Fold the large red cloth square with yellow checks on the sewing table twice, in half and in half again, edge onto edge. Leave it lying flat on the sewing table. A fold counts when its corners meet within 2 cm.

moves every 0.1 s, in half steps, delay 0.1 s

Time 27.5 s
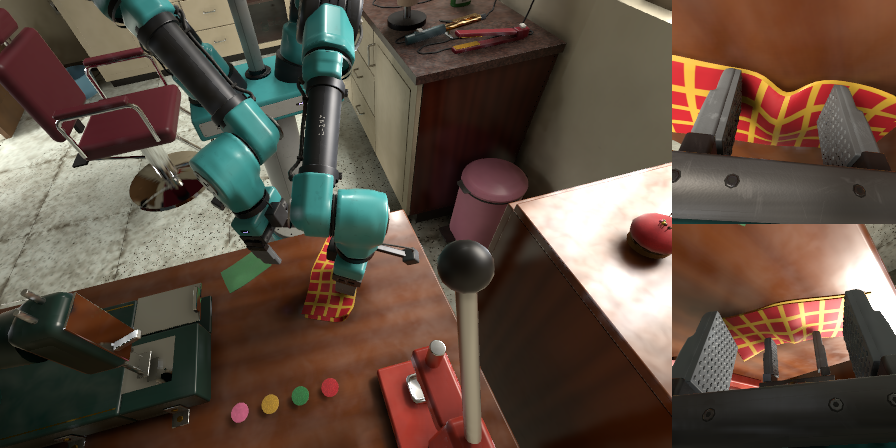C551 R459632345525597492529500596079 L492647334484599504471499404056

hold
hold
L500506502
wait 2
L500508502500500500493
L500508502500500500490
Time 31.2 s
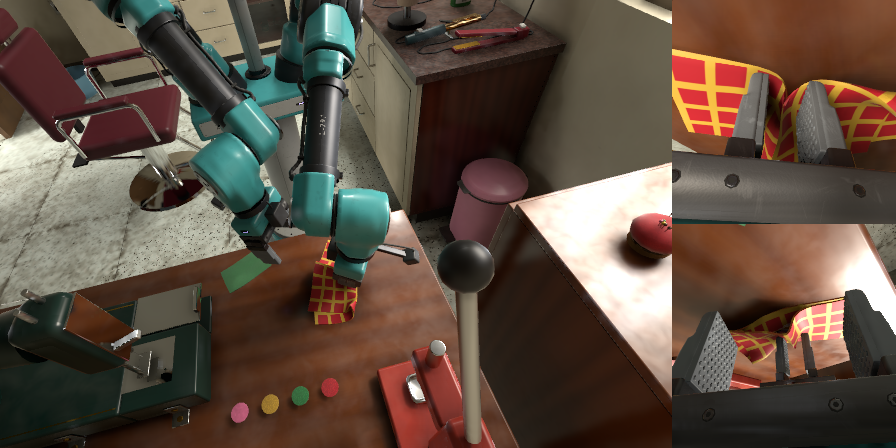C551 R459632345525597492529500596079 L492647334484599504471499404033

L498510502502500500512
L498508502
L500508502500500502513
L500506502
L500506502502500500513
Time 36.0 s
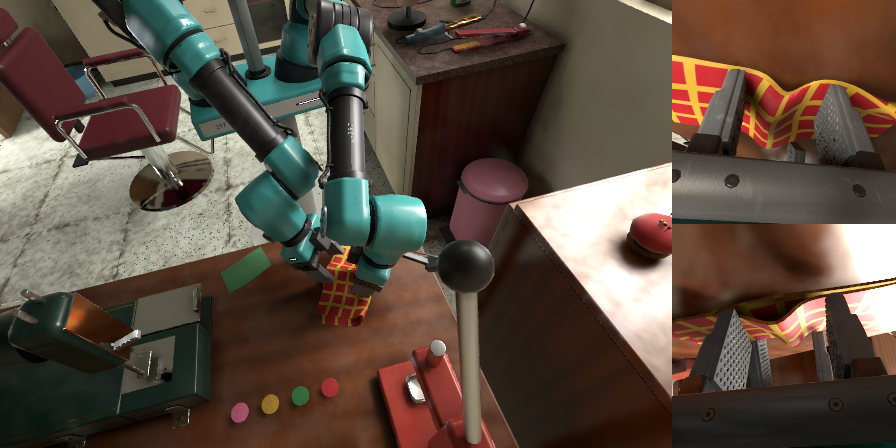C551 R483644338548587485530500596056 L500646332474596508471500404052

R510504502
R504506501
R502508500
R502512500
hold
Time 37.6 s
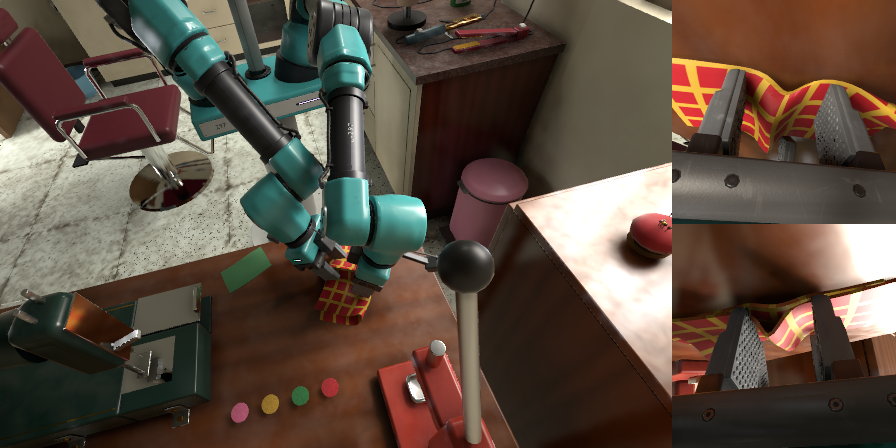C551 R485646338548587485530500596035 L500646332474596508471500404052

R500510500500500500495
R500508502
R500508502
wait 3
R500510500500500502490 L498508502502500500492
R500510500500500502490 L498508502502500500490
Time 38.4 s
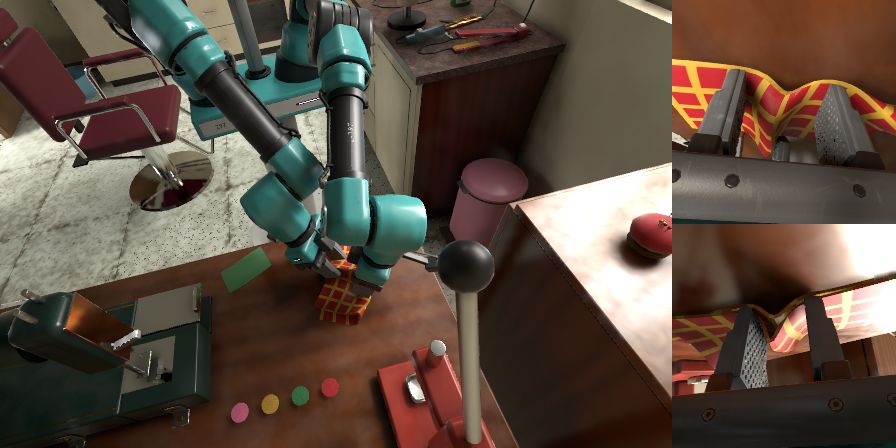C551 R485645338548586485530500596031 L500646332474596508471500404052

R500512500500500500490 L500510500
R500512500500500500490 L500510502500500500490
L500510502500500500490
R498512502500500502493 L500508502502500500495
R498510502500500500493
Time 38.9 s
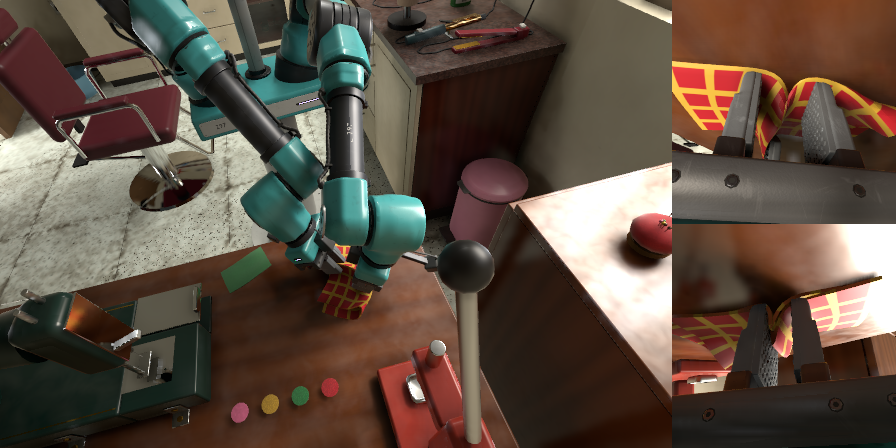C551 R485645338548586485530500596011 L500646332474596508471500404029

R500510500500500500495 L500508500500500500490
R500512500500500502495 L500508500500500502490
R500516502 L500508502500498502494
R500514502
L500508500502500500493
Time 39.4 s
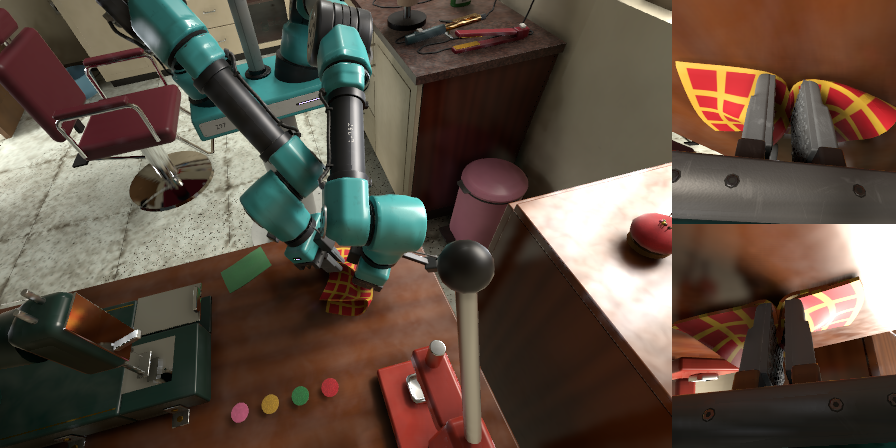C551 R485645338548586485530500595006 L500646332473596507471499404015

hold
R499516504502498500500 L498510500
hold
L498508500
R501514504 L498506500
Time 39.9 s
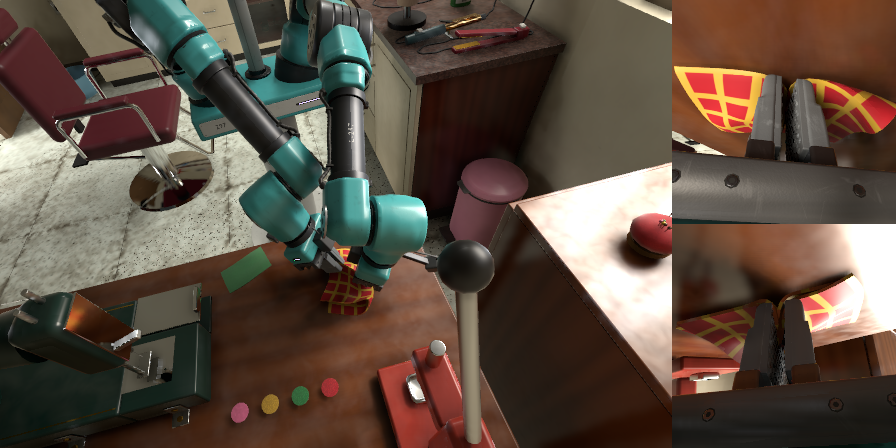C551 R485645338548586485530500595006 L500646333473596508470500405008

R501512504
hold
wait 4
R501494506 L498490498
R501474504 L498472498
R500456502 L500454498
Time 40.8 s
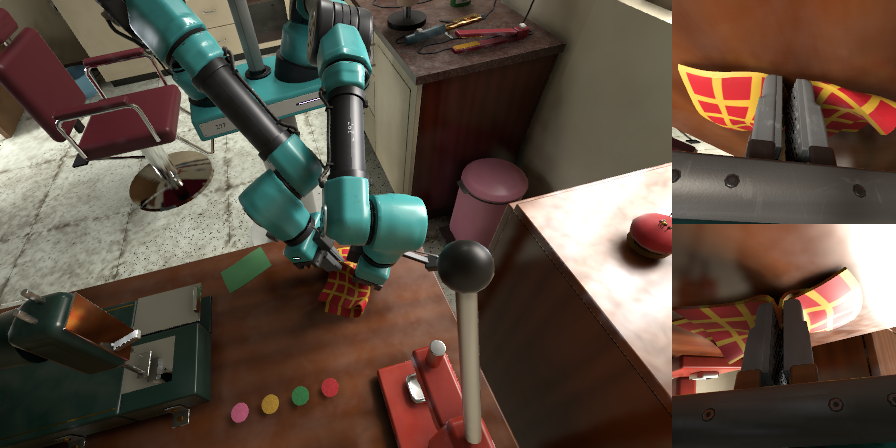C551 R485642338548586485530500595005 L500644333473596509470500405007

R500444502 L500446498
R501444504 L498442498498498500495
R501446504500498500490 L498444498
R500452502 L498450498500500500500
R501456506 L499452496
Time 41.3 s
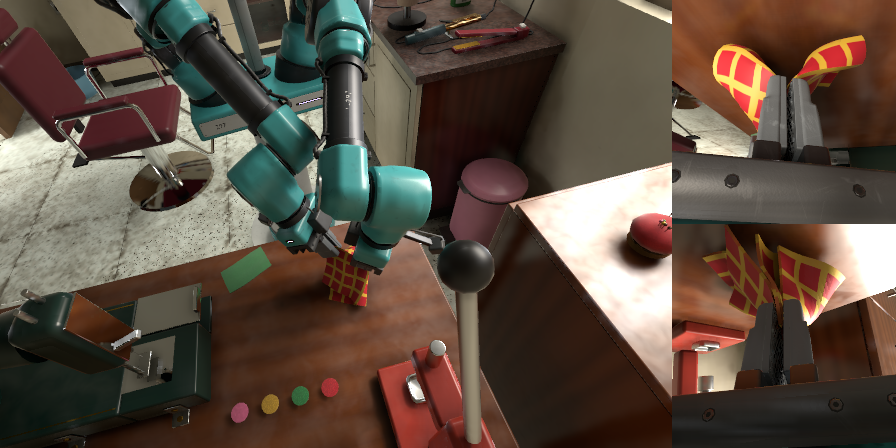C551 R485628337548586484531501595004 L500630333473596509470500405003

R503462507 L499462496
R502472509 L499470496
R502486509 L499484496
hold
hold
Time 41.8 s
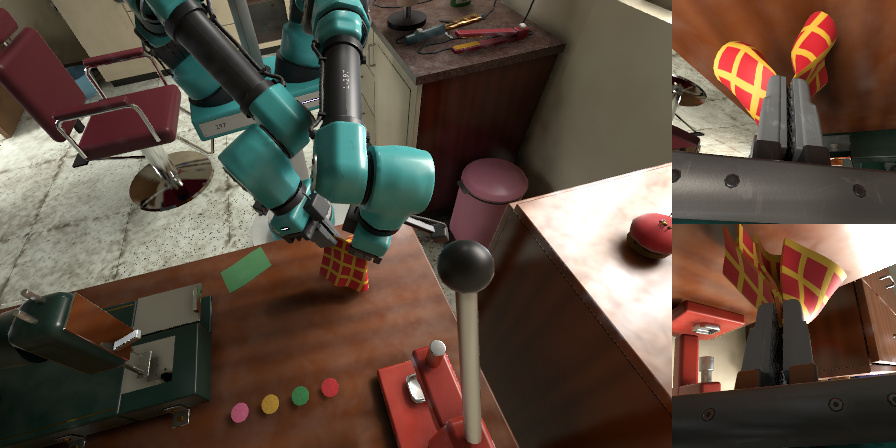C551 R485622338548586484531501595004 L500624333474596509469500405003

hold
hold
hold
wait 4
L499498494498496500510
L499496494498496500519
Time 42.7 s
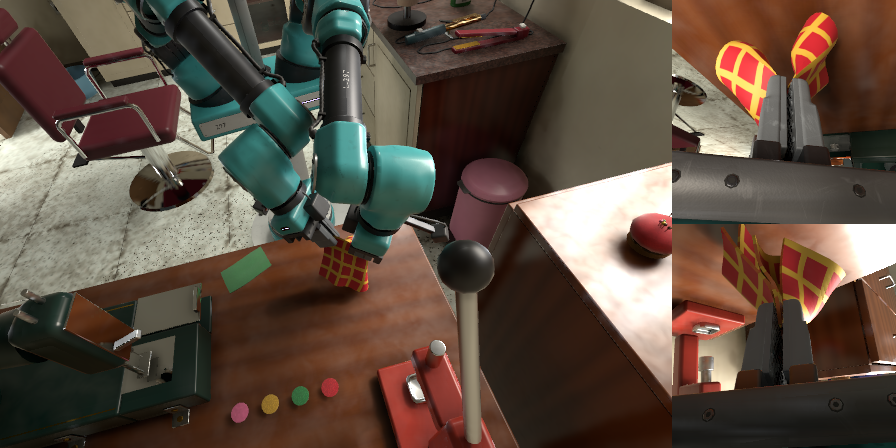C551 R485622338548586484531501595004 L500624333474596509470500405003

hold
R500498500 L502496498500498500517
hold
L504494499500500500513
L504494499
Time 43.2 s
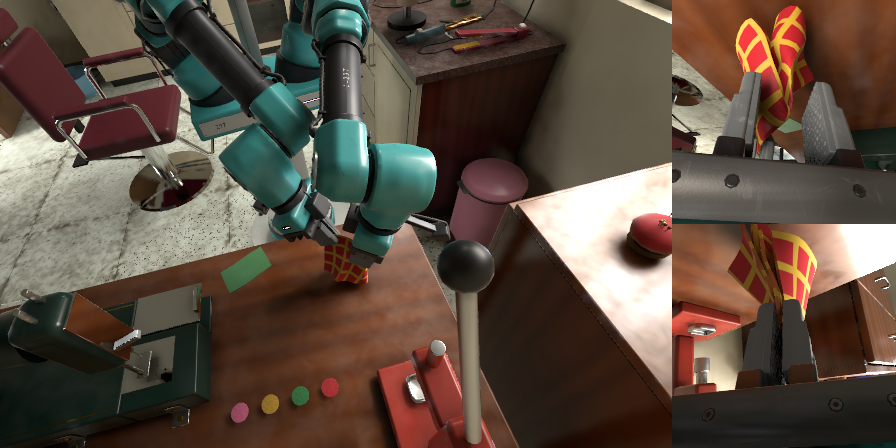C551 R485622338548586485529500596004 L500623332474596508471500404037

L506494499500500500512
L506494499
L504494499
L502498498
hold
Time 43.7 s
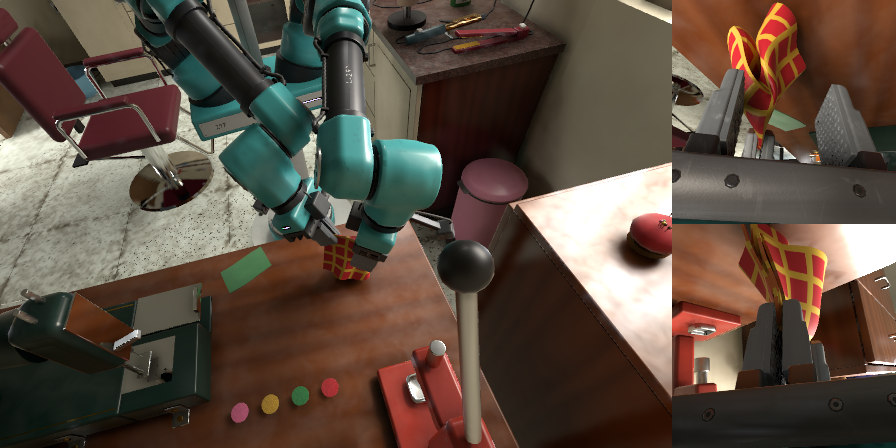C551 R485622338548586485529500596004 L501621332474596508471500404054

hold
hold
hold
hold
R499500494500496500500 L507500497500494500500
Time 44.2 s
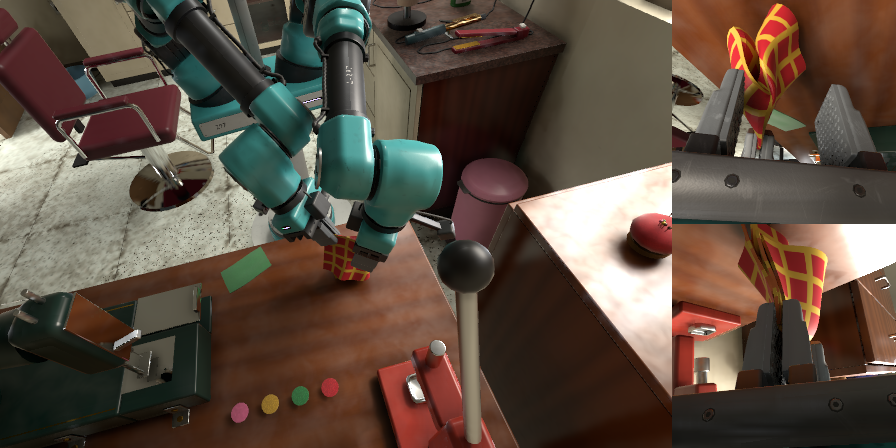C551 R485622338548586485529500596004 L501621332474596508471500404054

R500500488500488500500 L515500495502488502500
R500500480500482500500 L518502493501482504500
R499500471500476500500 L516502489501478504500
R497500463500474500500 L515500485500474508500
R498500459500474500500 L512502482500474510500
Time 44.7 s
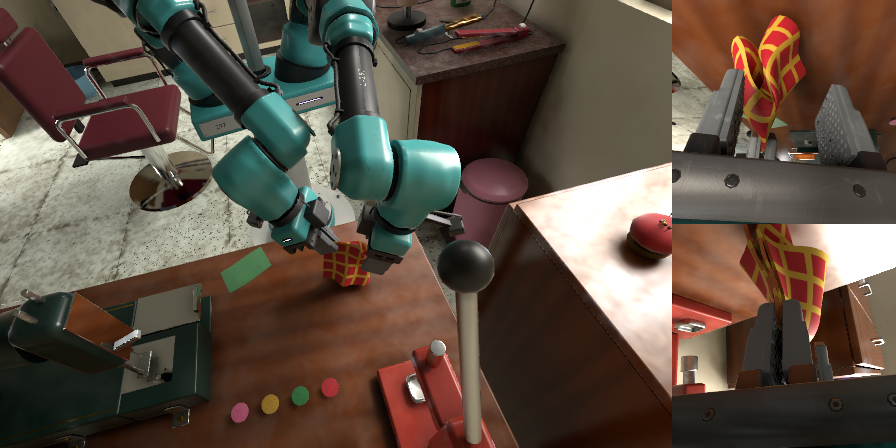C551 R485622332550587494512500599004 L506621329468595504488500401054

R498502459500474500500 L512502482500474512500
R498502459500474498500 L510502481501474514500
R499500463500474498500 L505500487499476516500
R498500465500474500500 L500500490499474518500
R499500475500474500500 L498496498496474520500
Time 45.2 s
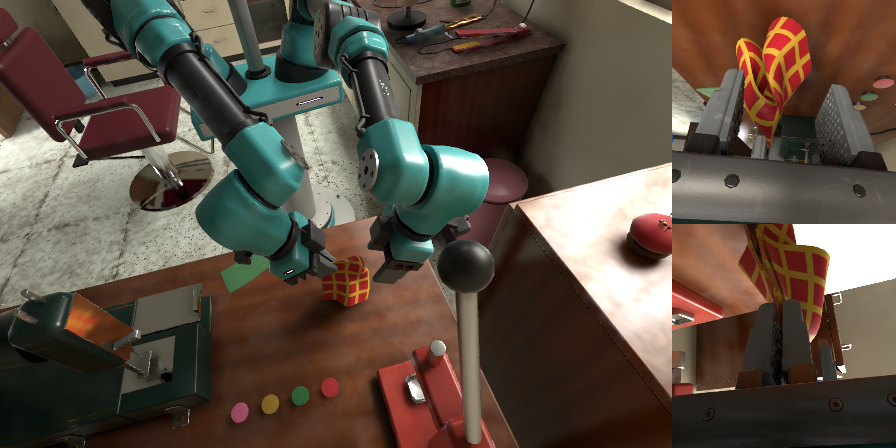C551 R484622322550587506488500599004 L507621325456590494513500401054

R499500486500476500500 L493500505496476520500
R499500494500484500500 L495494507497484514500
hold
hold
hold
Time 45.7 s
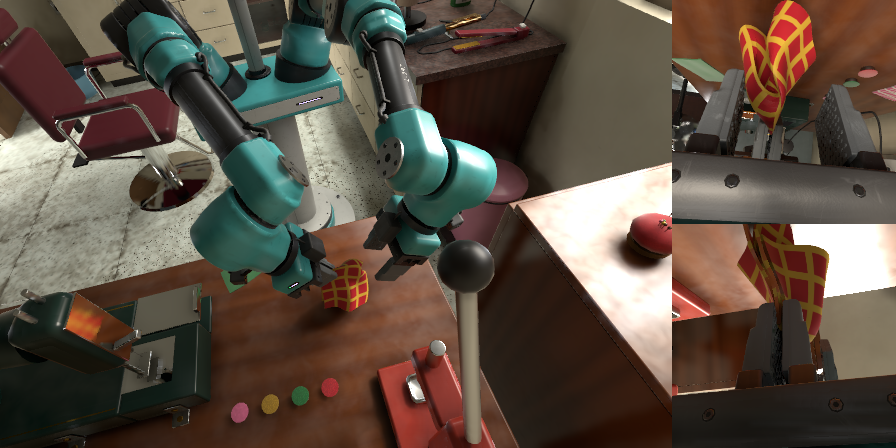C551 R484622320549587512476500597004 L506621326448585487524500403054

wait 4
L491502496496500511500
L479504494494500523503
L473506493493500529500
L471504493493500527500
L473508493494500523500
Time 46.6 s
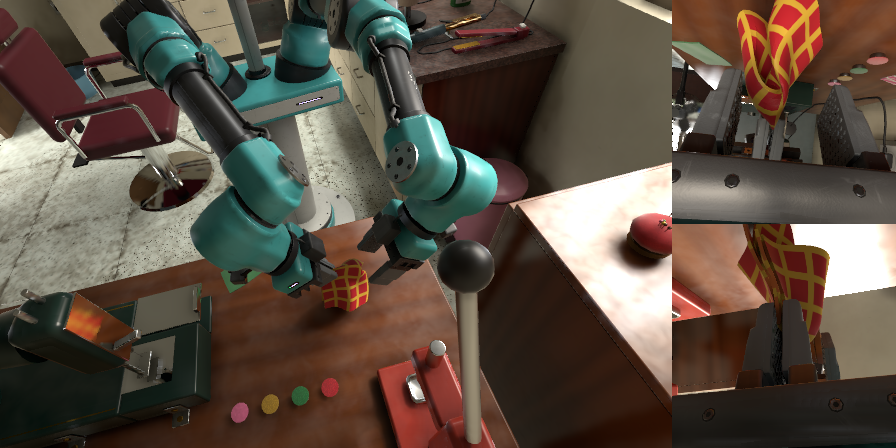C551 R484622320549587512476500597004 L502622325435574484524500403057

L475512493497500518495
L479516494498500510500
L481518494499500504492
L484514497
L492508499
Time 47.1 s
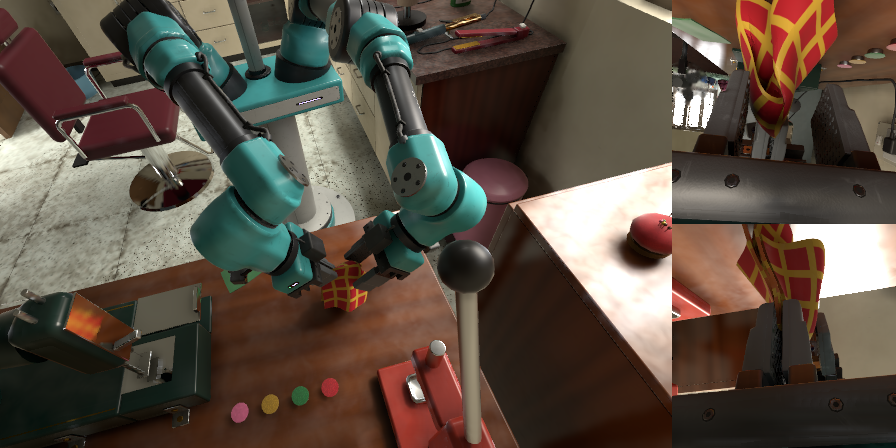C551 R484622320548587512476500597004 L496626323428567482524500403044

hold
hold
L498500500500500500486
hold
hold
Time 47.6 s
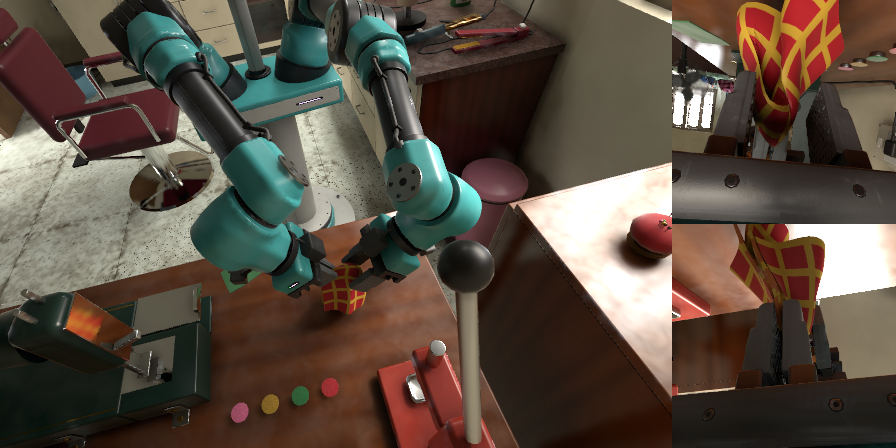C551 R484622320549587512476500597004 L495626323428567482524500403031

hold
L500500498500500500490
L500500498500500500490
L498502500500500500490
hold
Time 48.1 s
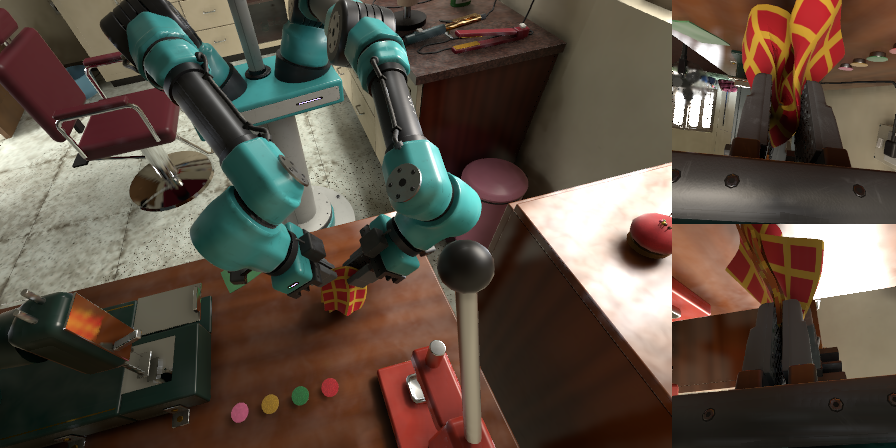C551 R484622320548587512476500597004 L495626323428567482524500403016

L498500500500500500503
L500500498500500500494
L498502498500500500493
L498502500500500498495
hold
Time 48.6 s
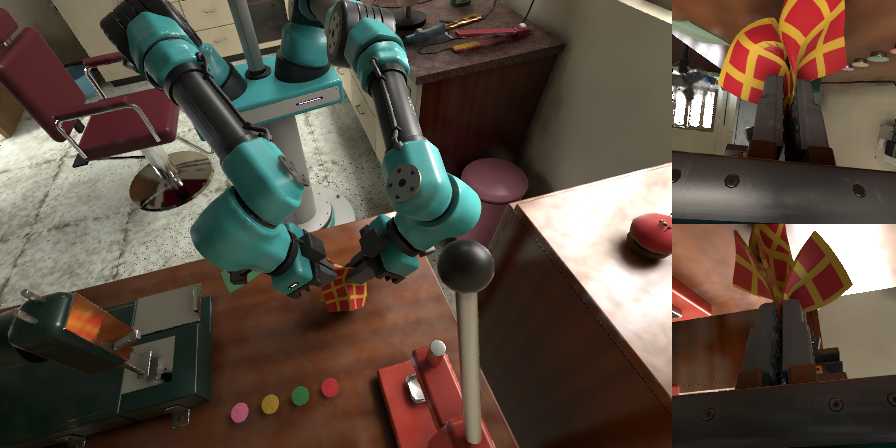C551 R484622319548587511477500597004 L495626323427567483524500403004

hold
hold
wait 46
L498504498
hold
hold
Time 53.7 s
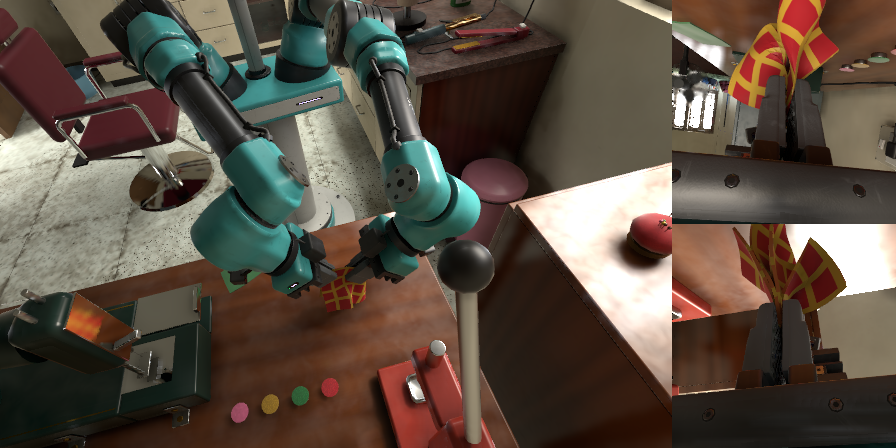C551 R484622319548587511476500597004 L495627323428567483523500403004

L498502500
hold
hold
L498500498501498494500
L500498498503498486500
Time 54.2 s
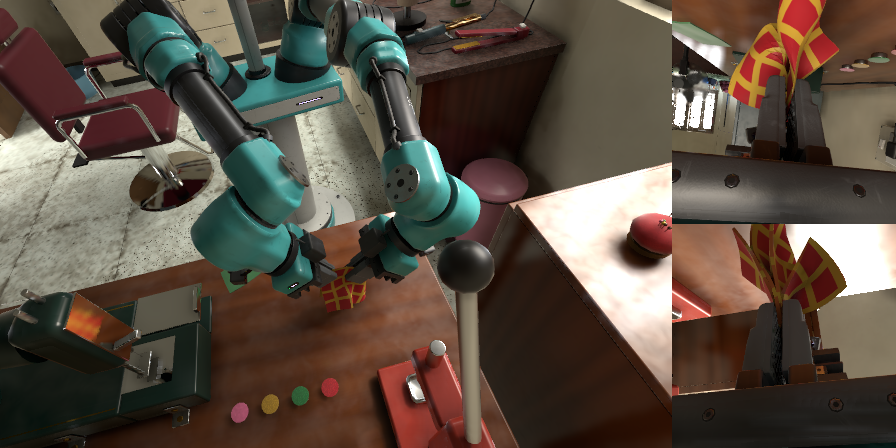C551 R484622319548587511476500597004 L495626323429568483524500403004

L504496501504500476500
L506496501507500473500
L508496501507500471500
L508494501508500469500
L508492500508498469500
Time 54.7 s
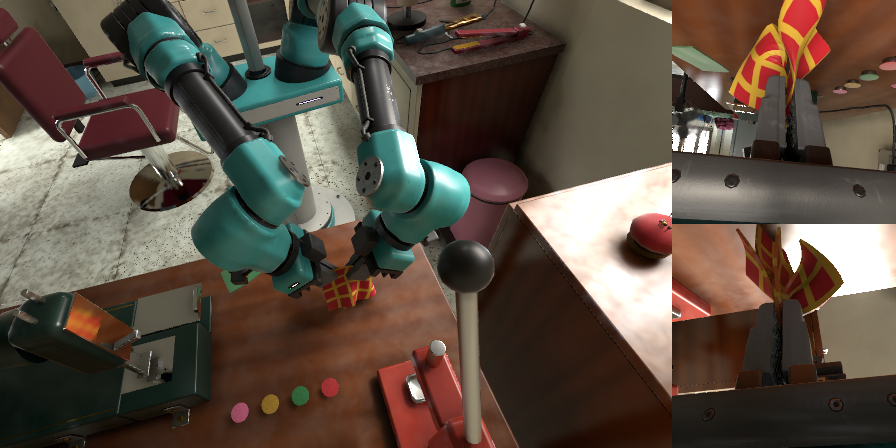C551 R484622320549587512476500597004 L496625323447584487523500403004

L508494500506498471500
L508492500506500471500
L510490502508500469500
L508490501507500471500
L508492500504500478500
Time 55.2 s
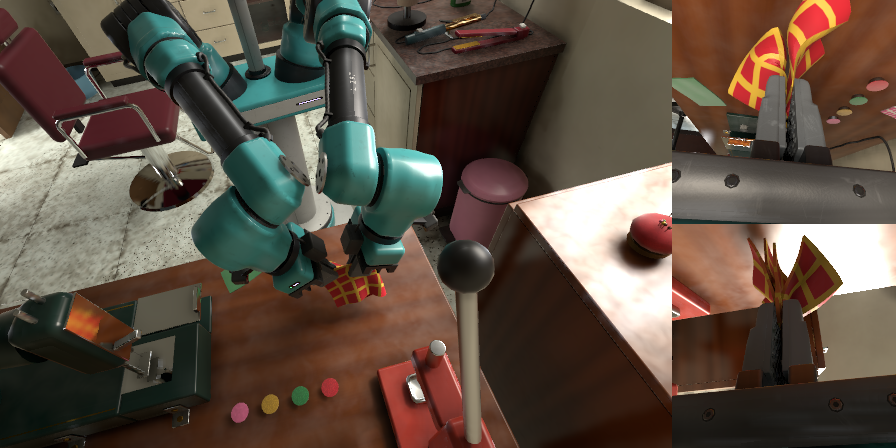C551 R484622320549586512476500597004 L497623324470595493523500403004

L506496499502498488500
hold
hold
hold
hold
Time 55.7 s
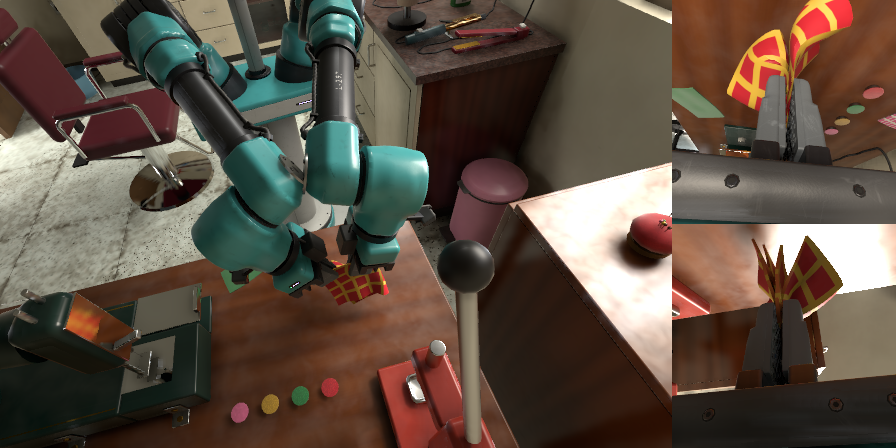C551 R484622320549586512476500597004 L498622324474596494524500403004

hold
R494488501497500514500 L502494500496500511500
R489476504493500527500 L499488504493500525500
R490468508492498533500 L499484508493498529500
R488466510491498535500 L494484509492498531500
R488468512491500535500 L494486511492500531500
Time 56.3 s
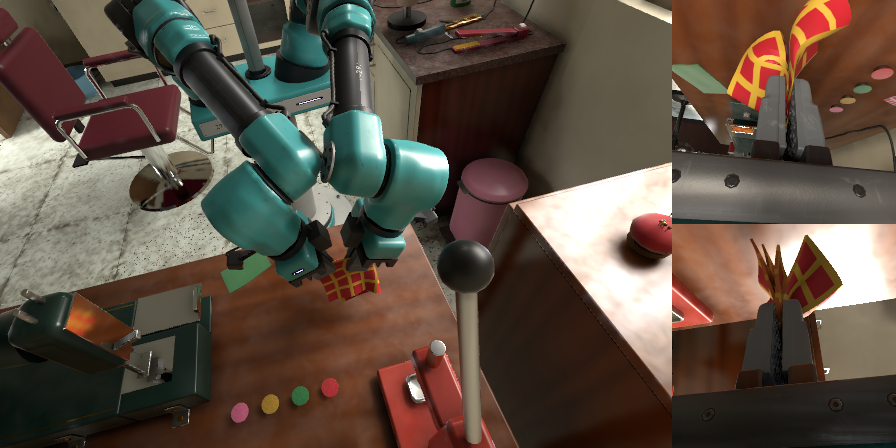C551 R483616321530595507476501597004 L496620325455589489524500403004

R487470514491500535500 L492488513490500533500
R488482512492498533500 L492500511492498531500
R488488510492500533500 L492508509492498531500
R486492508493500535500 L491512506492500531500
R489492506494500533500 L491510504493500529513
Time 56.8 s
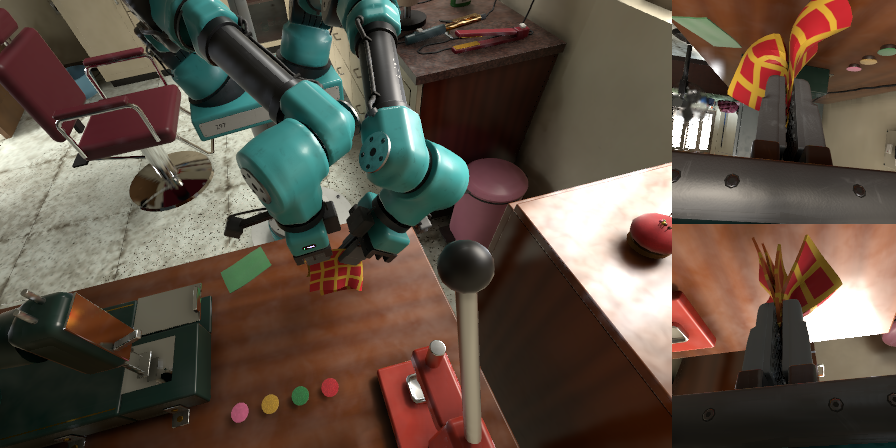C551 R481612324501600500476500597004 L492619328431571483523500403004

R491494502496500522500 L496508501497498518500
L502502500499498508500
hold
L502500500500500500516
L502498500
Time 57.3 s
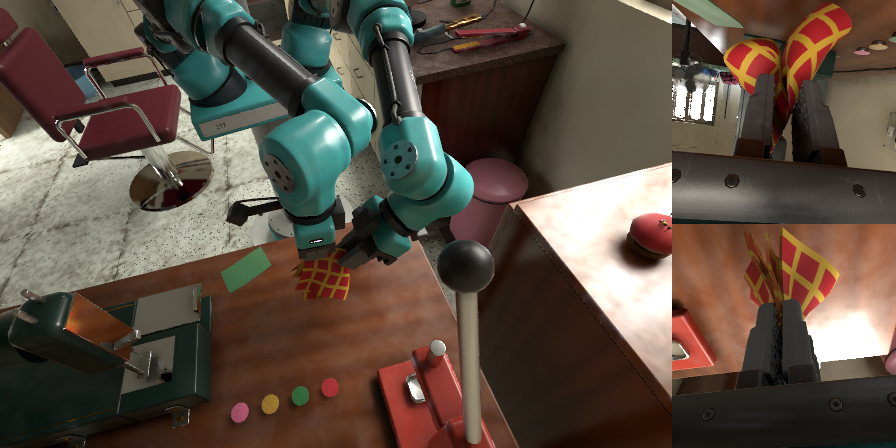C551 R480611325491600498476500597004 L492620328426564482524500403026

L504496501500500500521
L510494502
L513492505500500500518
L511492504
L510492502
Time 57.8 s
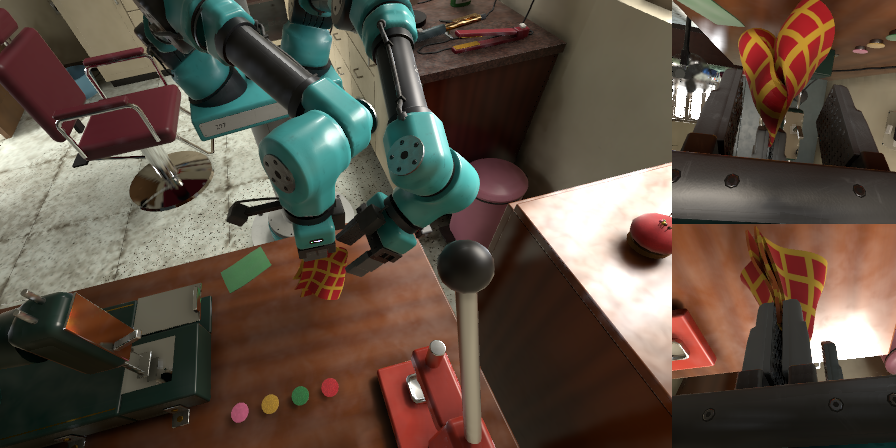C551 R480611325491600498476500597004 L494618329426564482524500403060

hold
hold
hold
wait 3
L496504499499500504497
L490510498499500508494
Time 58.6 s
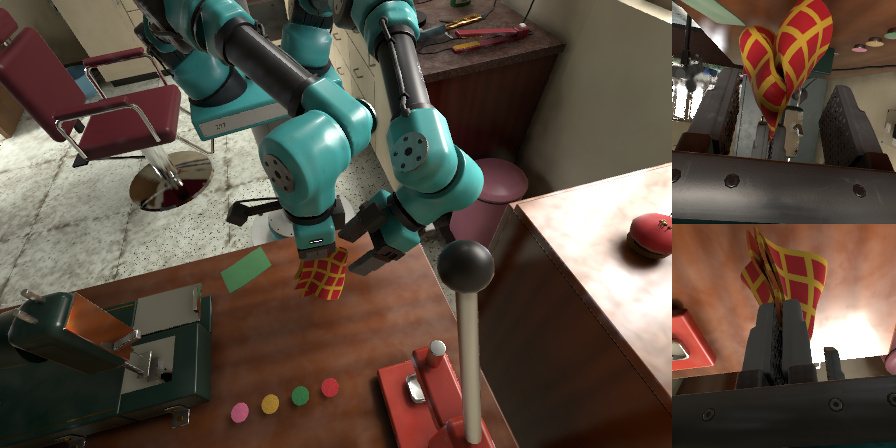C551 R480611325491600498476500597004 L494618329425563482524500403059

L488512498497500507500
L488510500497500507486
L492508500499500506500
L494506499500500502481
hold
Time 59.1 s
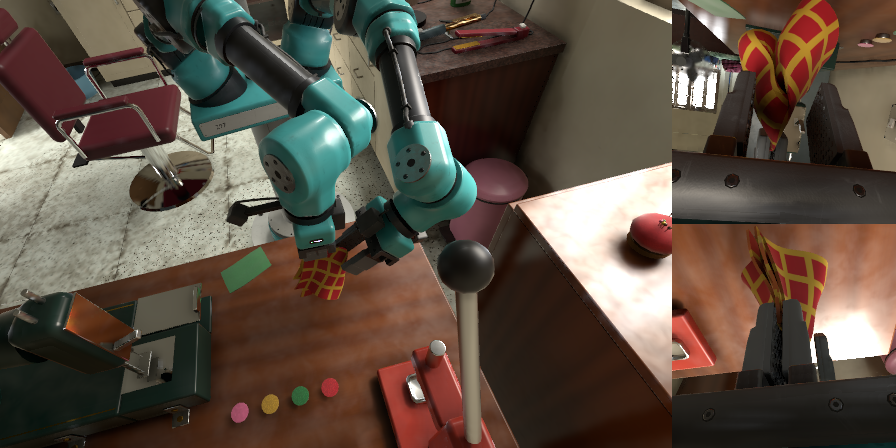C551 R480611325491600498476500597004 L492621328422559480524500403031

L498502500500500500482
hold
L498502500500500500491
L498500500500500500493
hold
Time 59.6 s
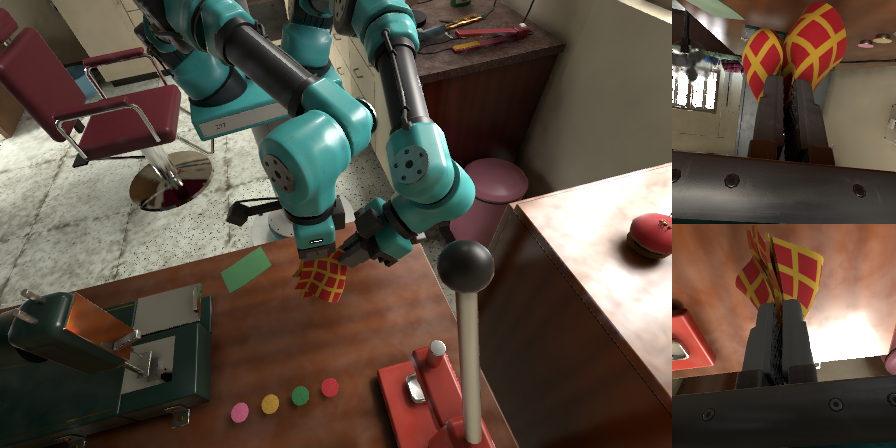C551 R480611325491600498476500597004 L491621328422559480524500403004

hold
L500500500500500500495
hold
hold
hold
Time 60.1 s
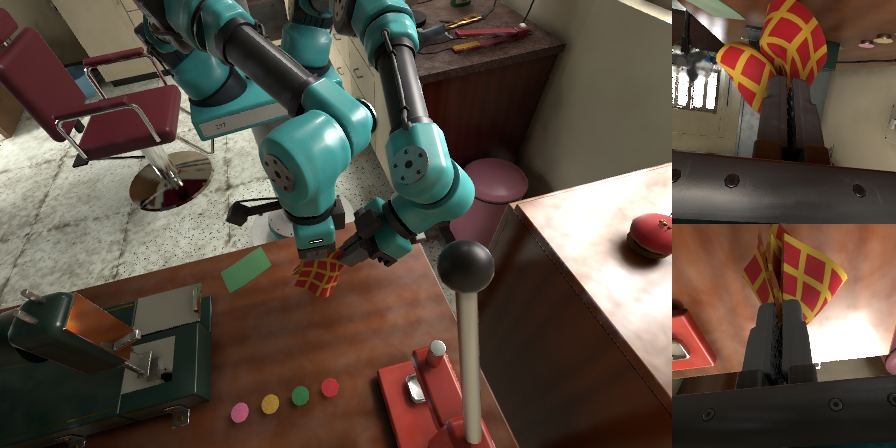C551 R480611325491600498476500597004 L491621328422559481524500403003

hold
hold
hold
hold
hold
